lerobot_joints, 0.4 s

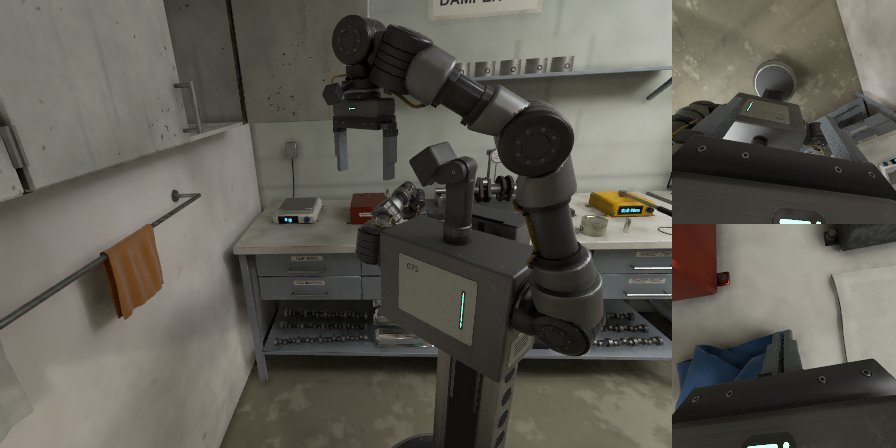R joints 101 141 43 30 56 -54 83, -591 -638 941, -38 -45 -81, -77 64 1, 3. L joints 166 -7 -122 52 18 115 -106, 314 -40 1469, 0 0 -100, 0 -100 0, 110. Torso joints 679. Camera 764 424 1611, -59 -73 -36, -76 64 -6
{"right_j1.pos": 101.1, "right_j2.pos": 141.0, "right_j3.pos": 43.5, "right_j4.pos": 30.1, "right_j5.pos": 56.1, "right_j6.pos": -54.0, "right_j7.pos": 82.9, "right_grip.pos": 3, "left_j1.pos": 166.3, "left_j2.pos": -7.2, "left_j3.pos": -122.3, "left_j4.pos": 52.5, "left_j5.pos": 18.5, "left_j6.pos": 115.2, "left_j7.pos": -105.6, "left_grip.pos": 100, "t1.pos": 679.1}

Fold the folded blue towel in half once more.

{"right_j1.pos": 100.4, "right_j2.pos": 142.8, "right_j3.pos": 44.2, "right_j4.pos": 27.5, "right_j5.pos": 53.5, "right_j6.pos": -53.8, "right_j7.pos": 84.5, "right_grip.pos": 0, "left_j1.pos": 166.3, "left_j2.pos": -7.2, "left_j3.pos": -122.4, "left_j4.pos": 52.4, "left_j5.pos": 18.5, "left_j6.pos": 115.2, "left_j7.pos": -105.6, "left_grip.pos": 100, "t1.pos": 679.1}
